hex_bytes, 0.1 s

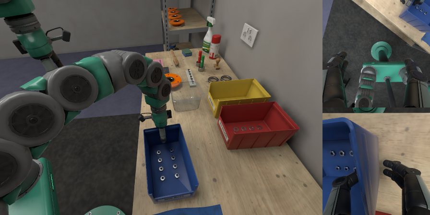R -36 529 357, 2 99 -17, -15 17 97, 27, tips 0 -21 143, 12 23 145, -12 23 145. L -327 233 379, 0 100 0, 54 0 -84, 126, tips 0 75 145, 12 -74 147, -12 -74 147. Camera 1484, -5 70 71, 100 8 0

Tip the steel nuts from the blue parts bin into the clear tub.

7F880982F800800800C9880079D828800839812800839812800800800800800800000800800800800800800800800800
